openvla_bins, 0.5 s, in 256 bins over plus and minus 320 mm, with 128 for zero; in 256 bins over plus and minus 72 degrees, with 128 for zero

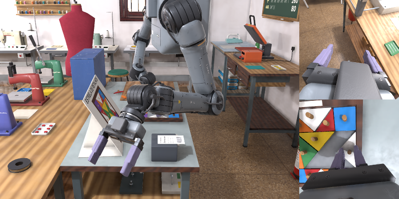R 49 78 1568, 28 89 35, 11 33 -94, 30. L -103 165 699, -40 83 -39, -86 -18 49, 94. Base. Camera 1489, 0 -94 -34

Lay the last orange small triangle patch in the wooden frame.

123 115 133 128 127 130 81 128 128 128 128 128 128 255 128 128 128
